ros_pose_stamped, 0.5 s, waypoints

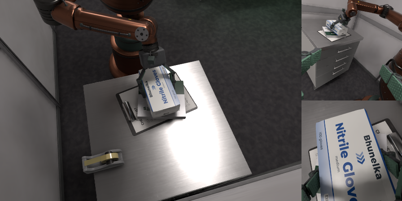R 563 -589 77, 42 -38 -82, -67 -74 0, 119. L 439 64 279, -8 -94 -33, -100 7 4, 138. Camera 767 -987 839, -24 40 -88, 86 51 -1
right_pose: {position: {x: 0.5627, y: -0.5888, z: 0.0773}, orientation: {x: 0.890, y: -0.344, z: 0.278, w: 0.107}}
right_gripper: {position: 0.1193}
left_pose: {position: {x: 0.4385, y: 0.0639, z: 0.2791}, orientation: {x: 0.565, y: -0.590, z: 0.383, w: 0.432}}
left_gripper: {position: 0.1380}

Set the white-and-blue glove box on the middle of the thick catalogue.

right_pose: {position: {x: 0.5696, y: -0.5869, z: 0.0801}, orientation: {x: 0.939, y: -0.164, z: 0.298, w: 0.048}}
right_gripper: {position: 0.1110}
left_pose: {position: {x: 0.4381, y: 0.0640, z: 0.2792}, orientation: {x: 0.565, y: -0.590, z: 0.383, w: 0.432}}
